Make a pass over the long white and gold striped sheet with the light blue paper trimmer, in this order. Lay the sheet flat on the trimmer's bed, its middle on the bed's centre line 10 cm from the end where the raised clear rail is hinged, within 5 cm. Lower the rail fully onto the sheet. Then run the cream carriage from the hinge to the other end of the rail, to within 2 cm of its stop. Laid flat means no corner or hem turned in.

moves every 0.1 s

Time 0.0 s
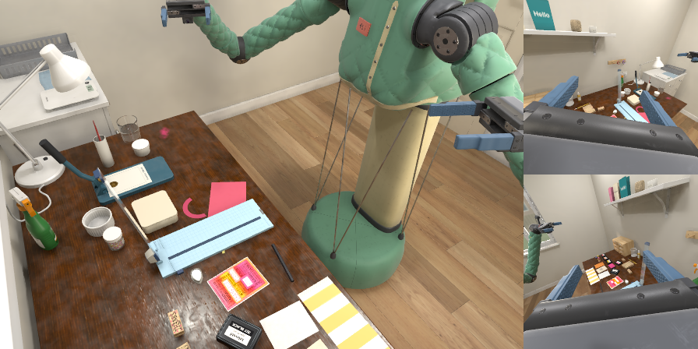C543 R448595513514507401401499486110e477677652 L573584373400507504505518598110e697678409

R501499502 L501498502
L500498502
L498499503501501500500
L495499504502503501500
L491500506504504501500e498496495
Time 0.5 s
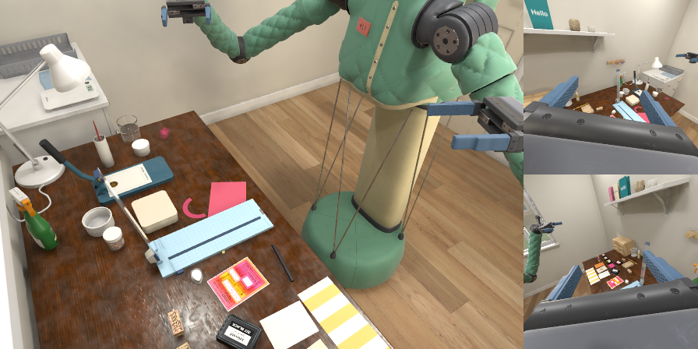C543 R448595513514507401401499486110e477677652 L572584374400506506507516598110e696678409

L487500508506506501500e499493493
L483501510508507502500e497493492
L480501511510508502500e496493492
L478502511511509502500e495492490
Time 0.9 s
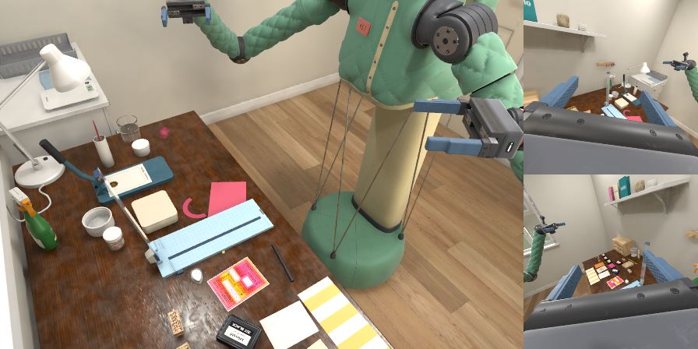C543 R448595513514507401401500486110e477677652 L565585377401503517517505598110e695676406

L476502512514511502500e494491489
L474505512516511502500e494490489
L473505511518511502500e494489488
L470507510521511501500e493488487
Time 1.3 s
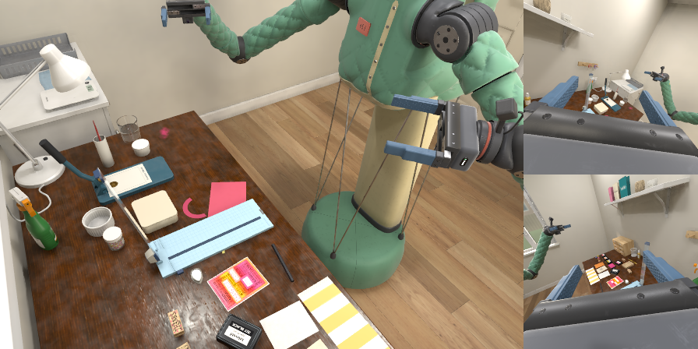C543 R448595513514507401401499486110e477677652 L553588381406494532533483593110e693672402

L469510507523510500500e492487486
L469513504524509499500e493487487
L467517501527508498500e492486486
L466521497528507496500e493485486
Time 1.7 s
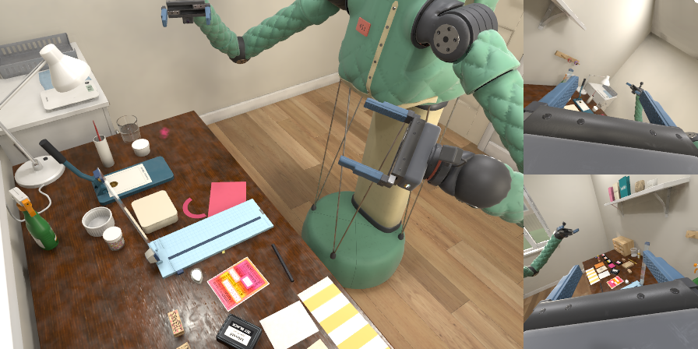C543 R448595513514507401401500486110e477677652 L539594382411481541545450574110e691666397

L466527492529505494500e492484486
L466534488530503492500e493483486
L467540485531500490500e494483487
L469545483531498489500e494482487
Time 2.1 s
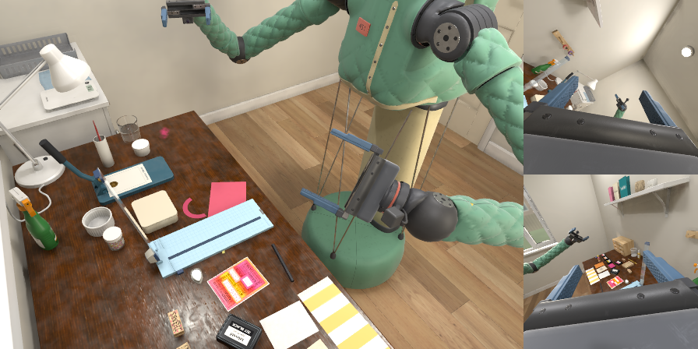C543 R448595513514507401401500486110e477677652 L524609376410473535541419542110e689660392

L472546483530497487500e495476485
L477542485527495486500e497470483
L484532490523494486500e499465483
L489526494520493486500e500460483
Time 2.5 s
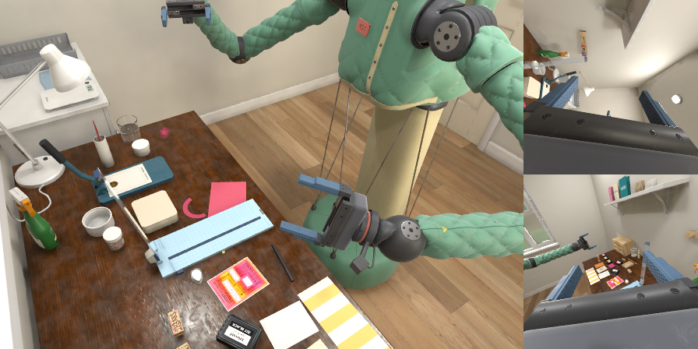C543 R448595513514507401401500486110e477677652 L513628369404479519522403506110e689648386

L495520496517492485500e502453483
R500499502 L500520497515492483500e503453485
L505523497514491482500e504454488
L511530496512489481500
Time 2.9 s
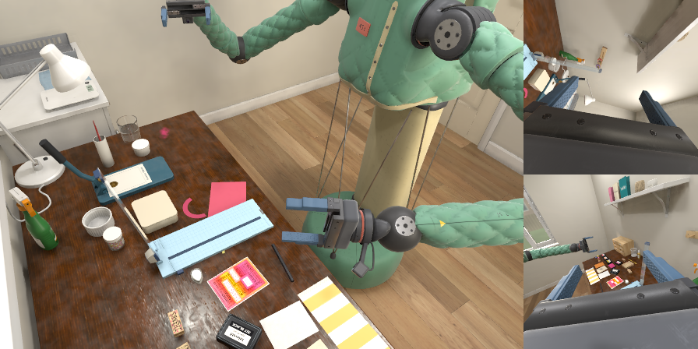C543 R448595513514507401401500486110e477677652 L512638367400500504500402482110e692628380

L518542492510487478500e504458493
L524553489508486475500e503462494
L528560487506487475500
L530561488503488476500
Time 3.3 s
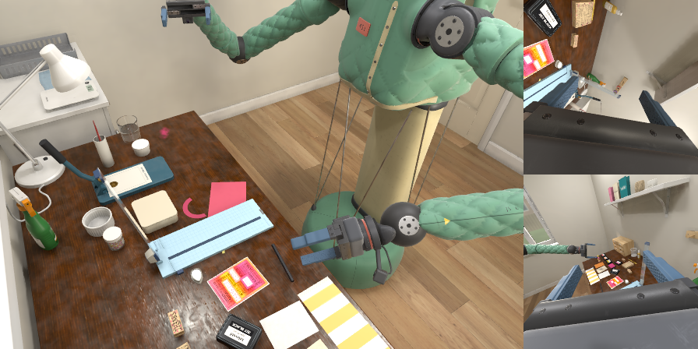C543 R448595513514507401401500486110e477677652 L520660362407533487472410467110e695613378

L530559489501490478500
L529556491500491479500e494505498
L528551493499492480500e493505497
L528545494499493482500
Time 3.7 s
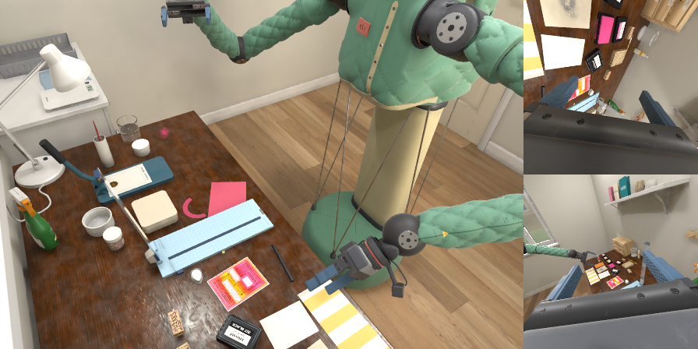C543 R448595513514507401401499486110e476677652 L533685357424560475451422461110e695611378

L527539496499495484500
L526534498499496485500
L524528498500496486500e493507498
L522524499500497488500e493506498
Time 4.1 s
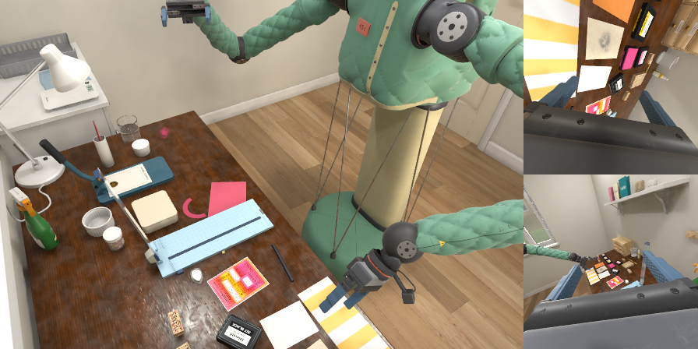C543 R448595513514507401401500486110e477677652 L544700355441575471437435458110e694612378

L517518500500498491500e494505498
L514514501500498493500
L511508501499498495500
L506504501500499497500
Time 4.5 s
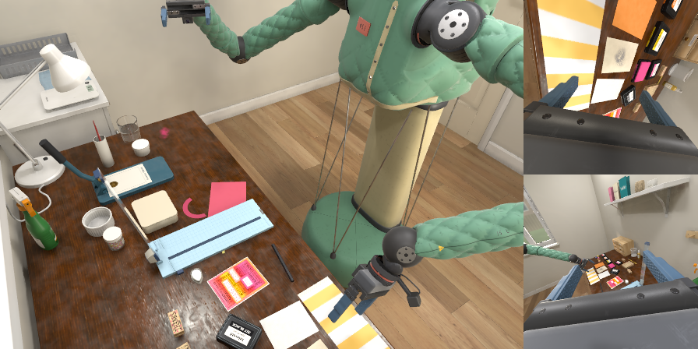C543 R448595513514507401401500486110e477677652 L550707355450581469432442456110e694612378

L503500501500500498500
hold
hold
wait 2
L500497502
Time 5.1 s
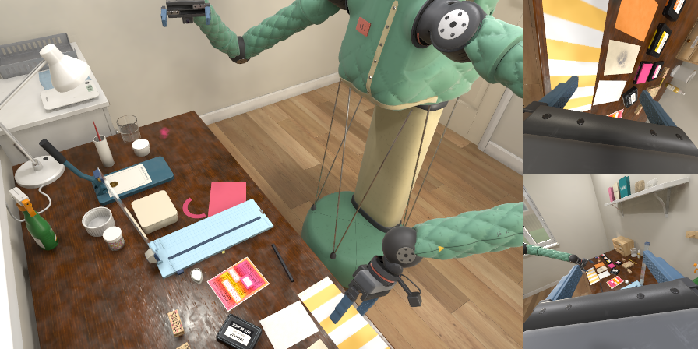C543 R448595513514507401401500486110e477677652 L551708355452582469431443456110e693612378

L500496503
hold
hold
hold
L500504500500500500485
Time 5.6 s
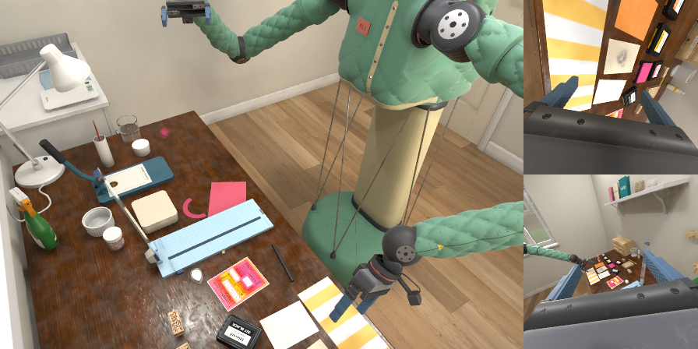C543 R448595513514507401401500486110e477677652 L551707355452582469431443456110e693612378

L499511499500500500460
L498520497500500501460
L498525495499500501460
L498526496499500500460
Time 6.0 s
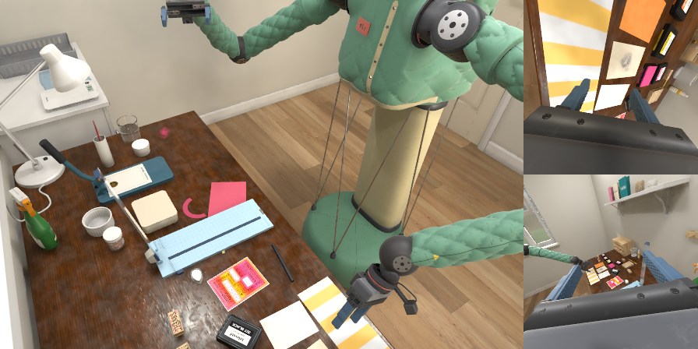C543 R448595513514507401401500486110e477677652 L550716353451582469431442456064e691616377

L498525498500500500476
L499520499
L500516500
L501511501
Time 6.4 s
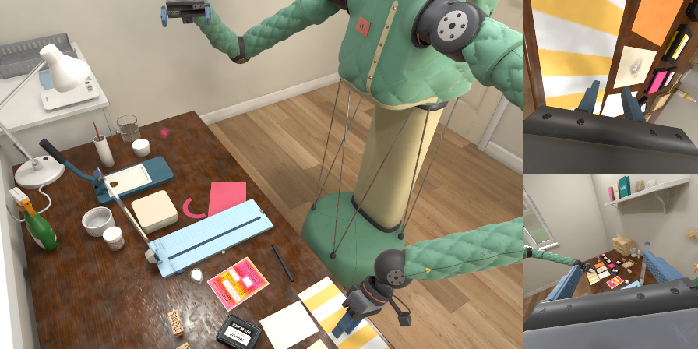C543 R448595513514507401401500486110e477677652 L549726352451582469431443456040e688623377

L501506501
L500502501
hold
hold
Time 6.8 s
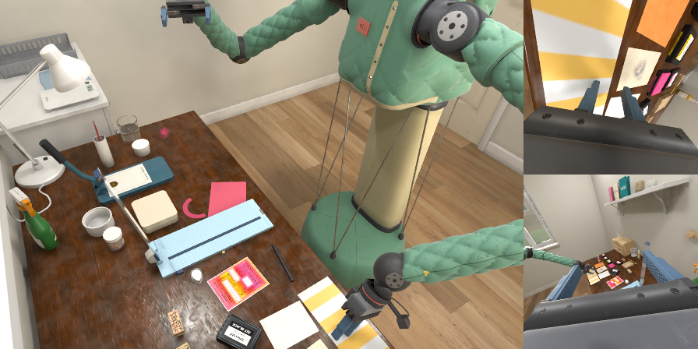C543 R448595513514507401401500486110e477677652 L549728352451582469431442456040e688624377

hold
L501500502
L501502501
L500503501
L500504501
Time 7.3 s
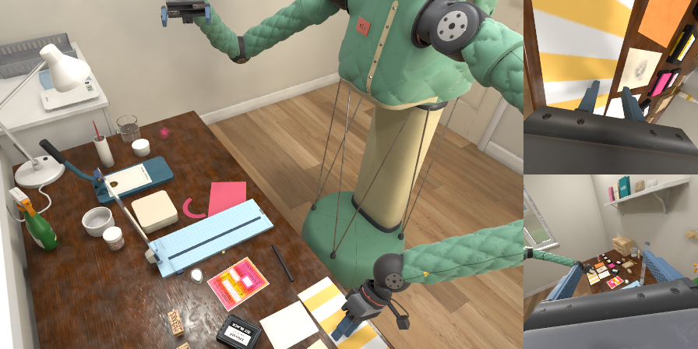C543 R448595513514507401401499486110e477677652 L549729352451582469431442456040e688624377

L501498501
hold
hold
hold
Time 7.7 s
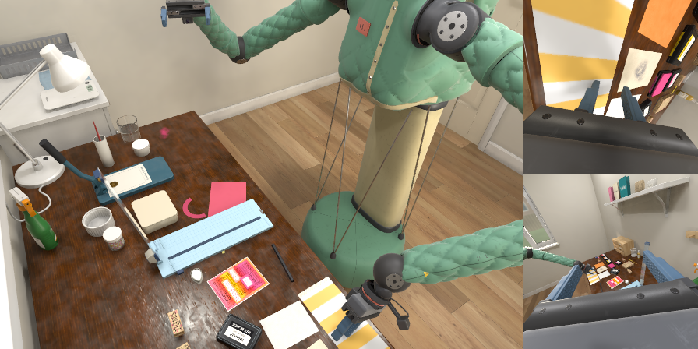C543 R448595513514507401401500486110e477677652 L549729352451582469431443456040e688624377

L500498502
hold
hold
L501499501
L502500502
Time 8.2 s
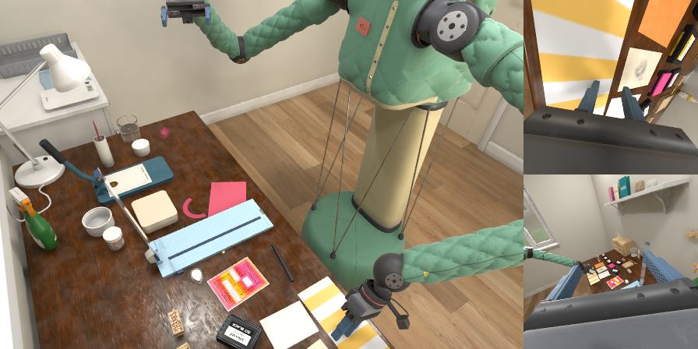C543 R448595513514507401401500486110e477677652 L549729352451582469431442456040e688624377

L506500505
L511500508
L516500510
L519500512
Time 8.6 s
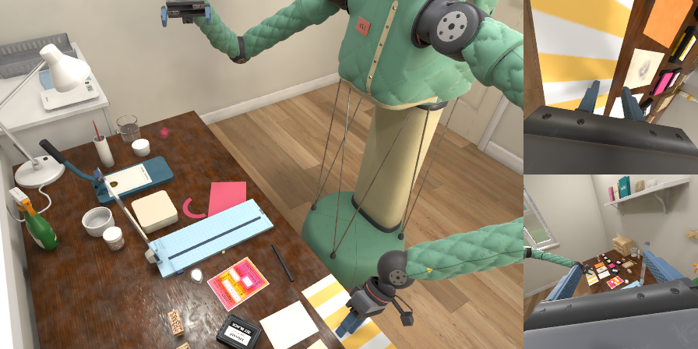C543 R448595513514507401401500486110e477677652 L553729355451582469431442456040e690622378

L519500512
L518500511
L514500509
L509500507
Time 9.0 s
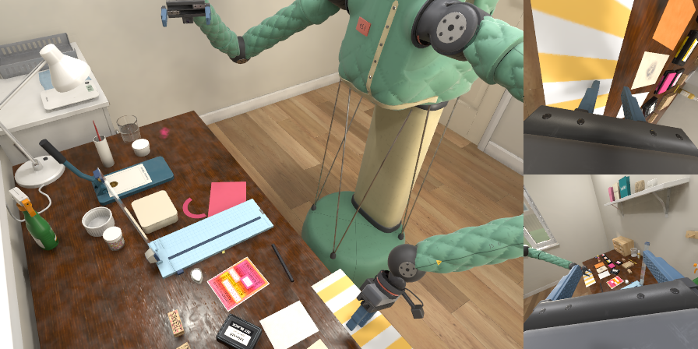C543 R448595513514507401401499486110e477677652 L560729359451582469431442456040e694617379

hold
L502500502
hold
hold
L504497503
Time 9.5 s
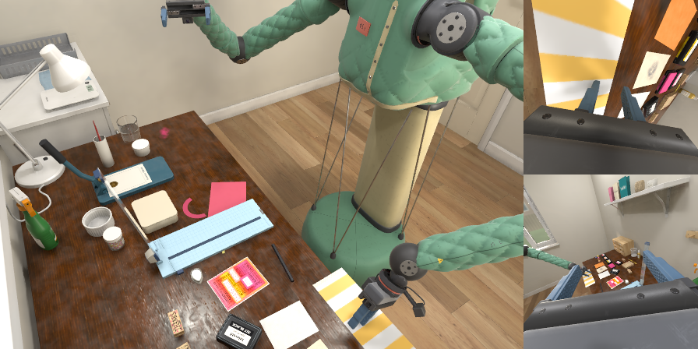C543 R448595513514507401401500486110e477677652 L561729359451582469431442456040e695616379

L507494505499500501500
L514490509497500504500
L521488513495500507500
L524491516494500509500
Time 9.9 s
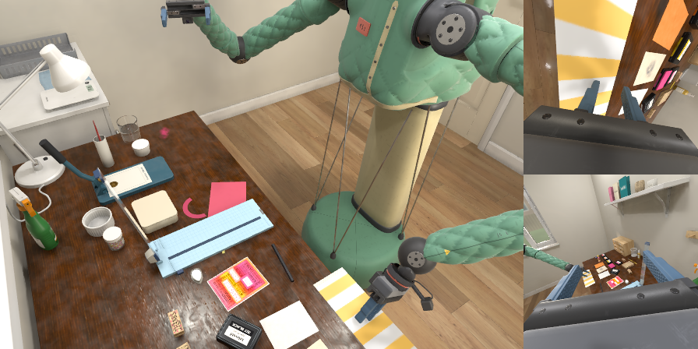C543 R448595513514507401401500486110e477677652 L566726363447578466435437458040e699609380

L525494517493500510500
L524497517493500511500
L523501516492500512500
L521504515492501513500
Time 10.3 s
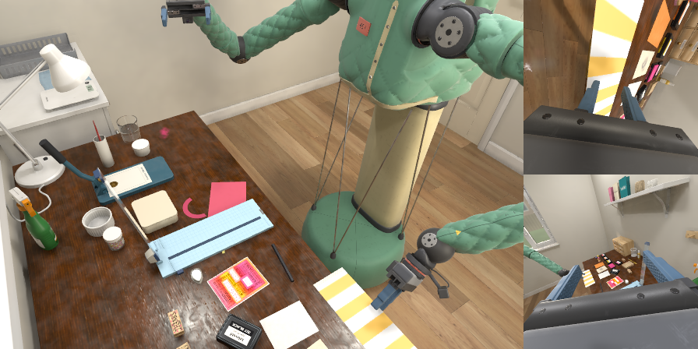C543 R448595513514507401401499486110e477677652 L576725370436564458446423466040e702602381

L516510511492501513500
L509515506492500513500
L501516502493500511500
L495512498495500507500
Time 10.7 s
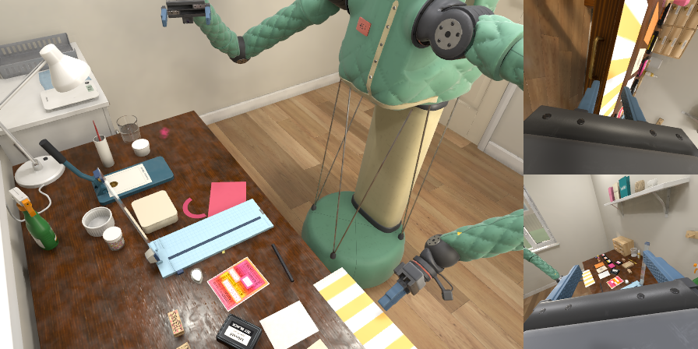C543 R448595513514507401401499486110e477677652 L581731372425546452461411475040e702610382

L488505495498500504500
L485499492499500502500
L487498493
L491498495
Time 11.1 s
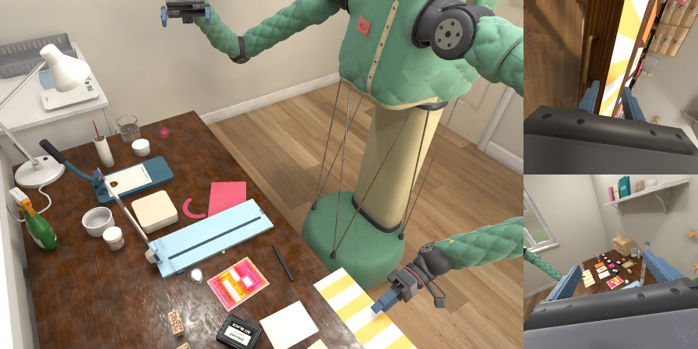C543 R448595513514507401401500486110e477677652 L575733369424542451464409477040e700616382

L496498498
L499498500
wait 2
L500498501500500500460
hold
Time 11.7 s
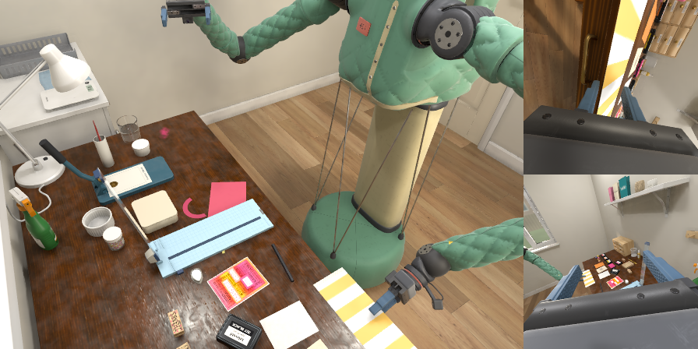C543 R448595513514507401401499486110e477677652 L574733368424542451464409477040e700616382

hold
hold
hold
hold
L501498501
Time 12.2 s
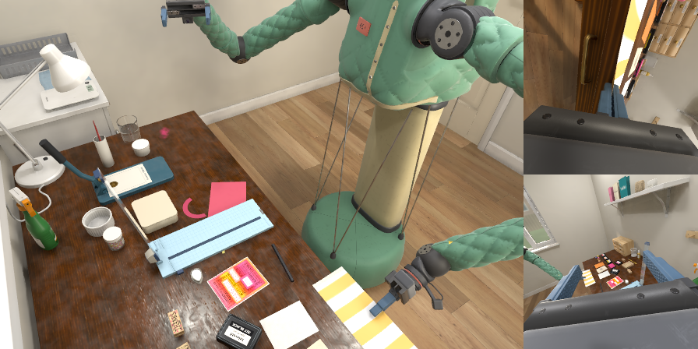C543 R448595513514507401401499486110e477677652 L574733368424542451464409477002e700616382

L501495501
L499490502
L495482504
L489475505
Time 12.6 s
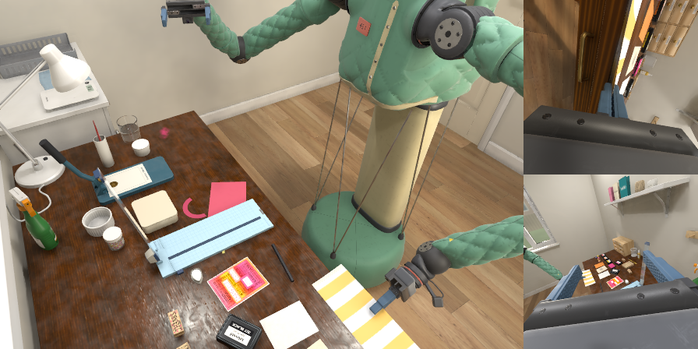C543 R448595513514507401401500486110e477677652 L573729369424543451464409477002e700614381

L481468508
L474466512
L467465515500500499500
L462468517501500499500
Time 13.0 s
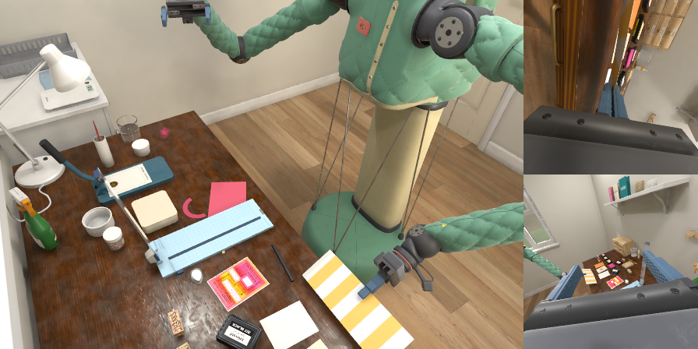C543 R448595513514507401401500486110e477677652 L562716373424543451463410477002e700612381

L460473519501501498500
L458476519501501498500
L456479520501501498500e476531495
L454482520501500498500
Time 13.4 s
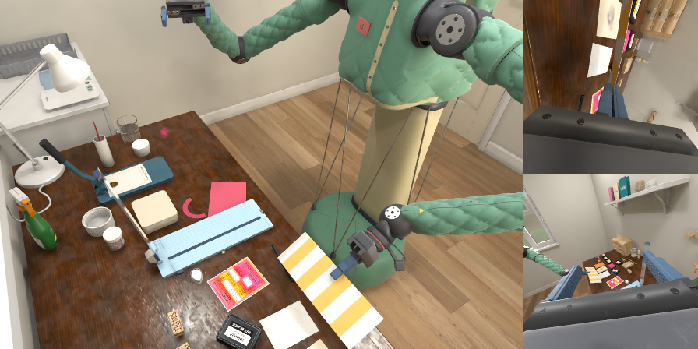C543 R448595513514507401401499486110e477677652 L543706380425547453460412476002e693621379

L455486520502500498500
L453491522502500498500
L453496522501501498500
L453498521501501497500
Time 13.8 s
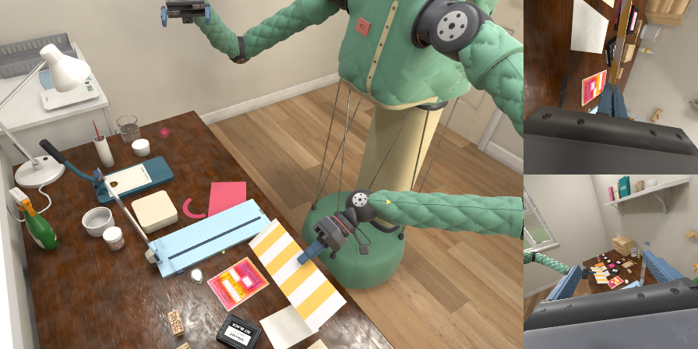C543 R448595513514507401401500486110e477677652 L523702389426550455457414474002e678638378

L453499521501500497500
L452499522502500498500e447535502
L452499522502500498500
L451498522501501497500
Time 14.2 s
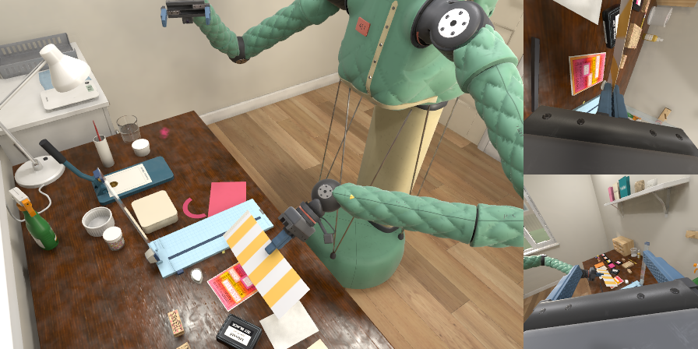C543 R448595513514507401401500486110e477677652 L502703397428554456454416472002e658652378

L451499522501501497500
L453499521502500498500
L454500522502500498500
L454501521
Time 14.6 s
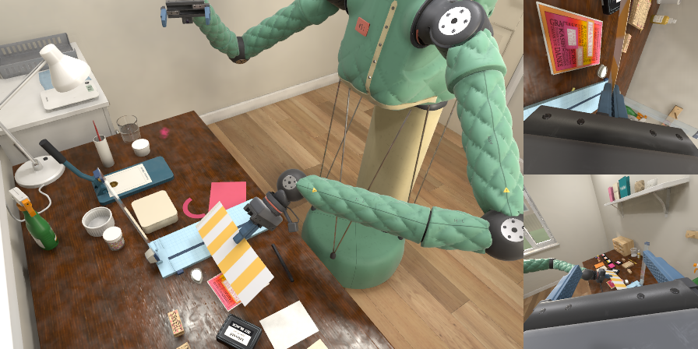C543 R447595513514507401401500486110e477677652 L481703406430558458450419470002e636663382

L452502521500500499500e444517515
L455503519
L461503518
L470503514
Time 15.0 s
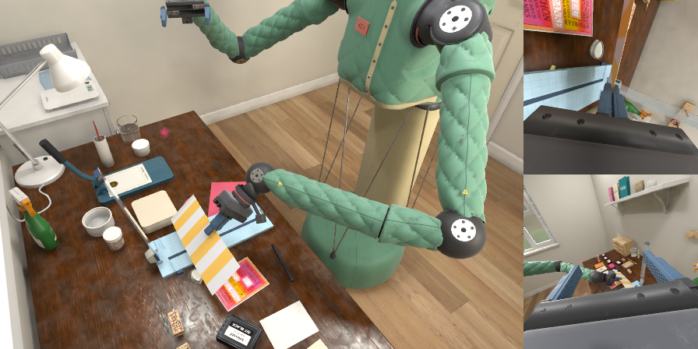C543 R447595514514507401401500486110e477677652 L460705414431559458449419470002e615670388

L480500509
L489499505
hold
L500499500
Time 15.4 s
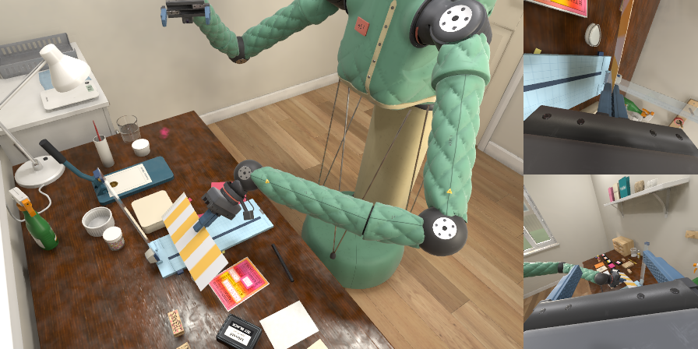C543 R447595514514507401401500486110e477677653 L454706417431559458449419470002e608671391

hold
hold
hold
L502499500
L503499499
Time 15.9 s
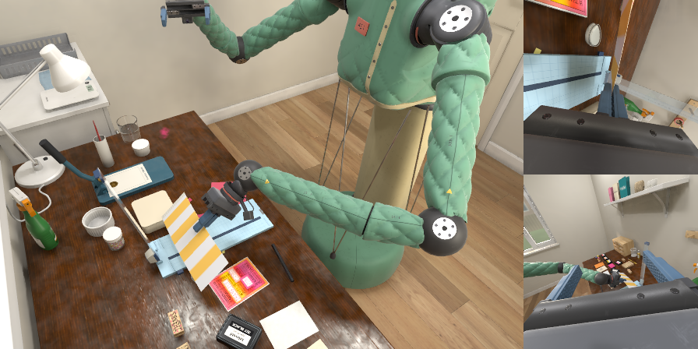C543 R447595514514507401401500486110e477677653 L454706417431559458450419470002e608671391

L503499497
hold
hold
hold
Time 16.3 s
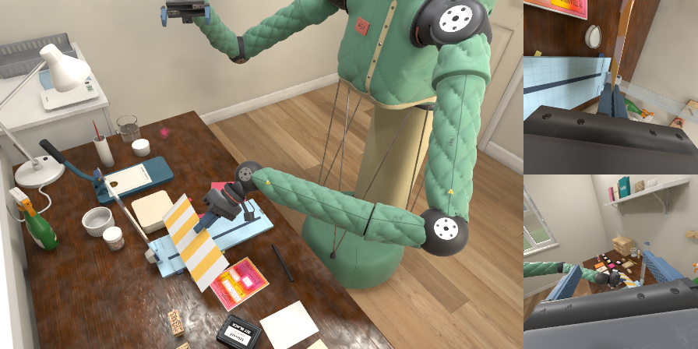C543 R447595514514507401401500486110e477677653 L454706416431559458450419470002e609671390

L500503500
L498509499
L496515497
L495518496
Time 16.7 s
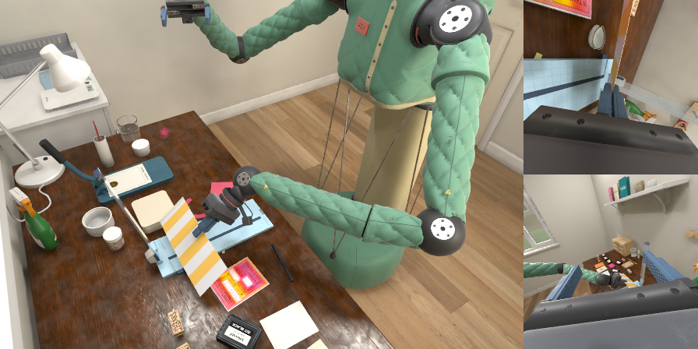C543 R447595514514507401401500486110e477677653 L453711416431559458450419470002e608673392

L496517496501500500500
L497513497
L498508498
L499504499500500500514
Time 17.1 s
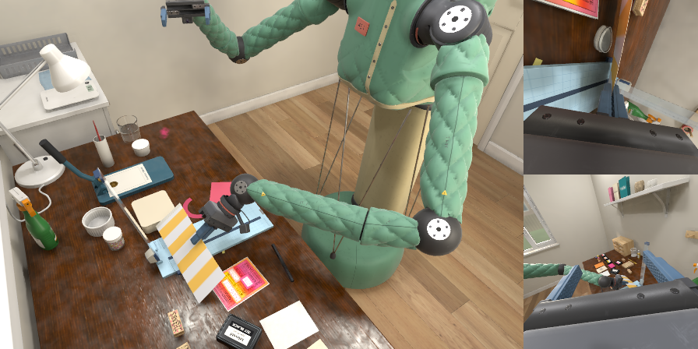C543 R447595514514507401401500486110e477677653 L451717414431559458449419469002e608675394

L499501499500500500507
L499498499500500500519
L499496498
L499496498500500500528
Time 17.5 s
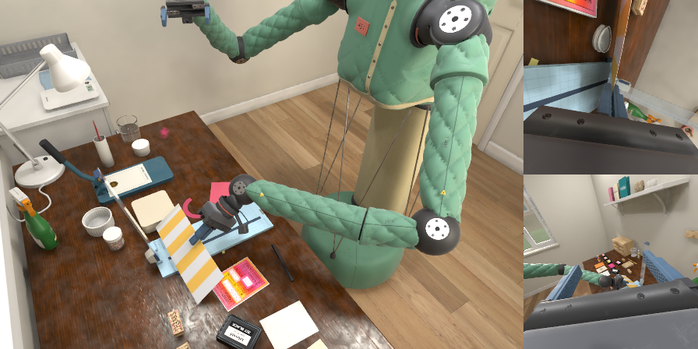C543 R447595514514507401401500486110e477677653 L450717414431559458449419469010e607675394

L501498500
L504501502501500498500e495497499
L509506504502500496500
L512510505503500495500
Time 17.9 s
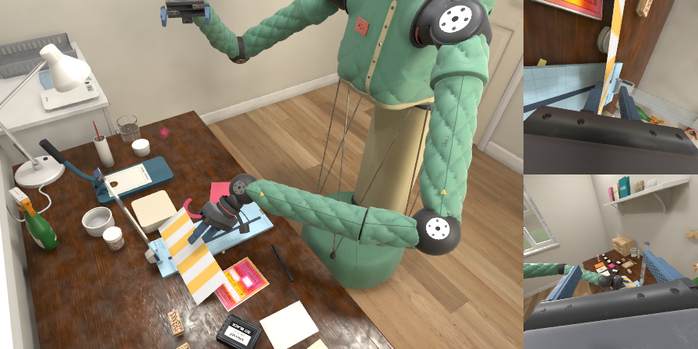C543 R447595514514507401401500486110e477677653 L452719415433563460446422468030e607674393

L512513506503500495500
L511512506503500496500
L513510507503500497500
L514506507501500498500
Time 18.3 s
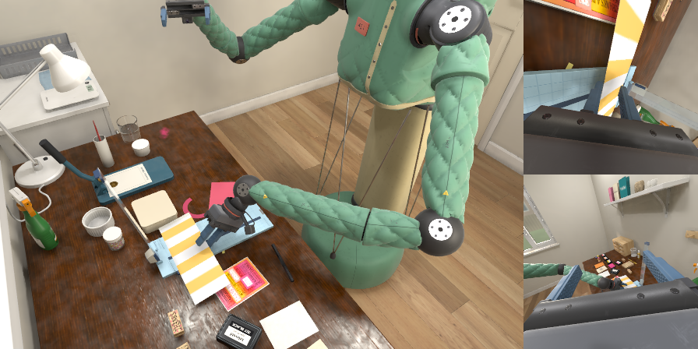C543 R447595514514507401401500486110e477677653 L457724418437568462442426465030e609675393

L516501509
L516495509
L514482507
L511471505
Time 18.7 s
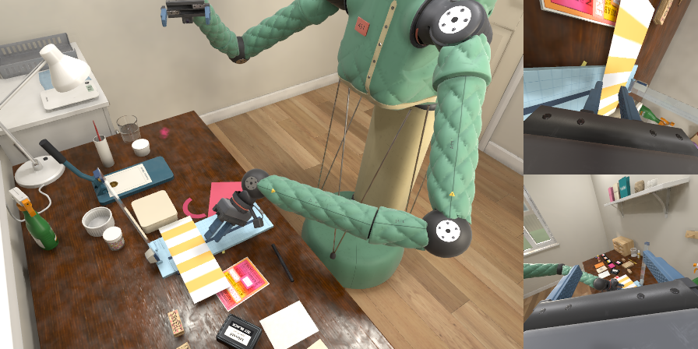C543 R447595514514507401401500486110e477677653 L463719421437568462442427465030e613675392

L508471504
L506477503
L503488501
L502495500
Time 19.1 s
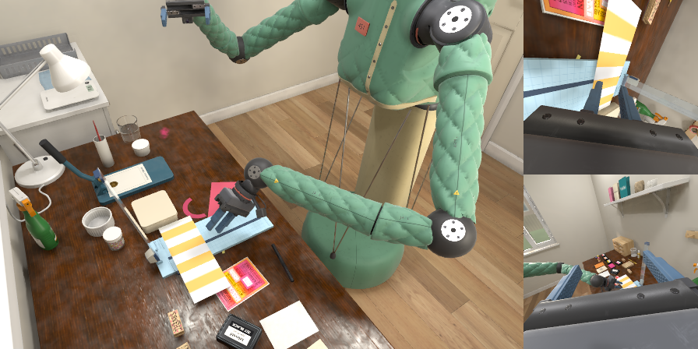C543 R447595514514507401401500486110e477677653 L464712423437568462442427465030e613672390

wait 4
L500499500
hold
hold
L501498500
hold
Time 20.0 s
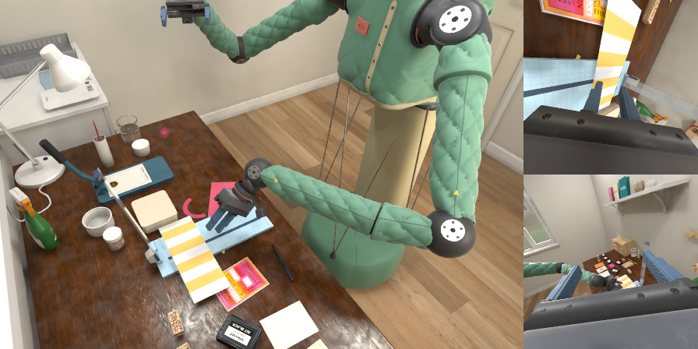C543 R447595514514507401401500486110e477677653 L464712423437568462442427465030e613672390

hold
L500495500499501499504
L497491499498503498500e491492496
L493485497496506497500e487486494
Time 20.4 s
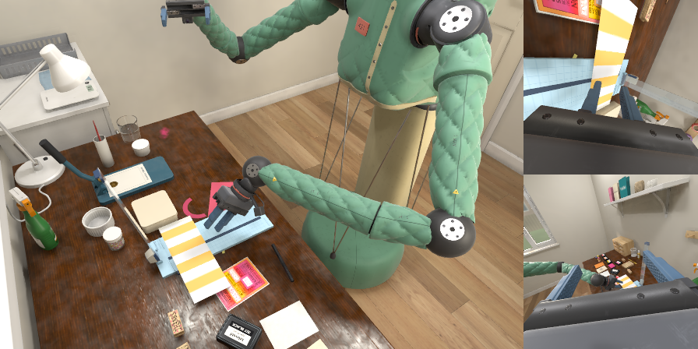C543 R447595514514507401401500486110e477677653 L463710422438569462439427468034e612670389

L490479495493508496504
L486472495491510495500
L484468495490511494503
L484467495490512493500
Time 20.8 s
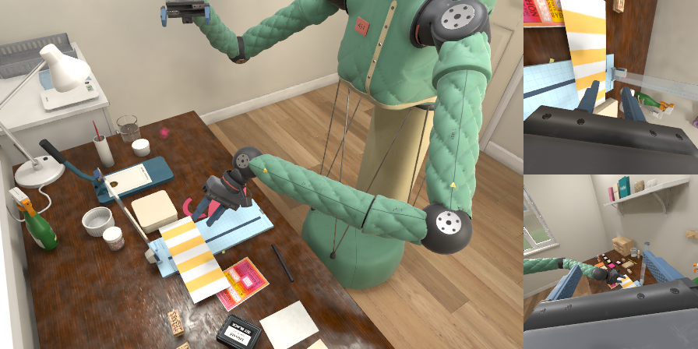C543 R447595514514507401401500486110e477677653 L456698420438569463430430488041e605662385

L484467494490512493504
L484467494490512494500
L483467494489512494504
L484467494489512494500
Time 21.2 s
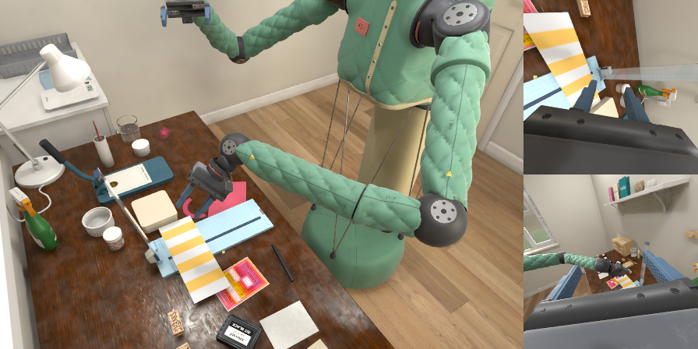C543 R447595514514507401401500486110e477677653 L449685417438569463423437512049e597651382

L484467494490512493504
L484467494490512493500
L483467494490513494504
L484468494490513494500e481472498
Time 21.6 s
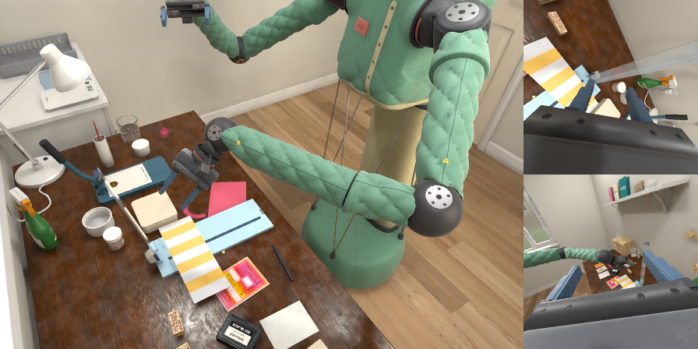C543 R447595514514507401401500486110e477677653 L441671415438570464422449536057e590639380

L484466493489512493503
L484466494489512493500
L484467494490512494504
L484466494490512494500
